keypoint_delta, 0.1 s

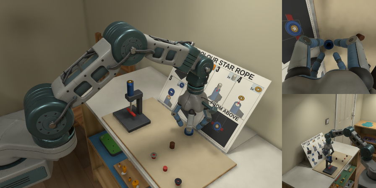R 191 605 693, 0 100 0, -96 0 26, 48, tips 0 -34 157, 33 0 157, 0 33 157, -33 0 156. Camera 1440, 0 55 83, 100 0 0

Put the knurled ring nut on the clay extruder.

R499519500482500505518500495t500511496i483500494m500483494r517500494
